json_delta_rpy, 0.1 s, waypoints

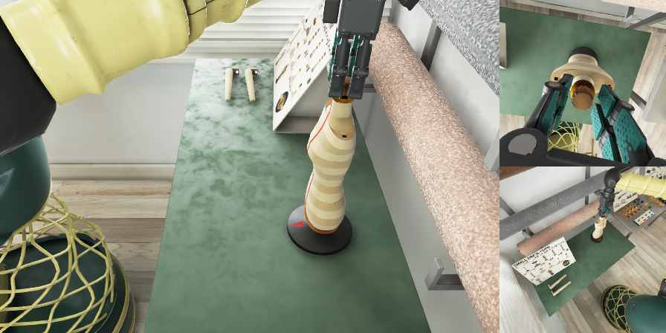R 731 -439 366, 0 0 -100, -48 -87 0, 39. Base. Camera 373 -929 698, 28 70 -66, 93 -36 1

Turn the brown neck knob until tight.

{"arm": {"position": {"x": 0.9, "y": 0.4, "z": -1.2}, "rotation": {"roll": 0.0, "pitch": 0.0, "yaw": 22.3}}, "base": {"forward": -0.1, "left": 0.0, "turn_left": 0.0}}
